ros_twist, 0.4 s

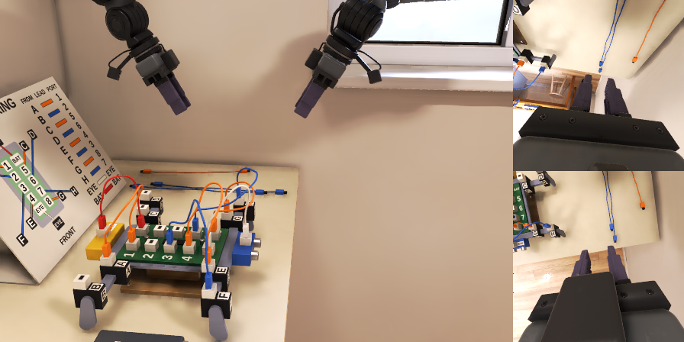R 385 58 227, 0 50 -87, 100 0 0, 32. L 415 328 214, 0 -50 -87, 100 0 0, 25. Base. Camera -631 37 504, 92 11 -38, 12 -99 0

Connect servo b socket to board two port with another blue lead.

right_twist: {linear: {x: 0.001, y: 0.001, z: -0.016}, angular: {x: 0.00, y: 0.00, z: 0.00}}
right_gripper: {position: 0.032}
left_twist: {linear: {x: 0.020, y: 0.013, z: -0.089}, angular: {x: 0.20, y: 0.00, z: 0.00}}
left_gripper: {position: 0.029}
cmd_vel: {linear: {x: 0.001, y: 0.000}, angular: {z: -0.001}}
